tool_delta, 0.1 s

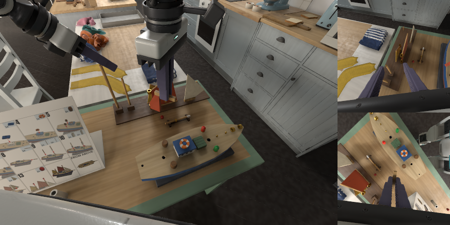R -8 263 282, 0 100 0, -44 0 -90, 9. L -209 259 428, 40 80 45, 74 0 -67, 56. Base. Head 9 51. Camera 572, 0 77 63, 100 0 0

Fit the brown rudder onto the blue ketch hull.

R497522506500500483498 L493481495496489509500
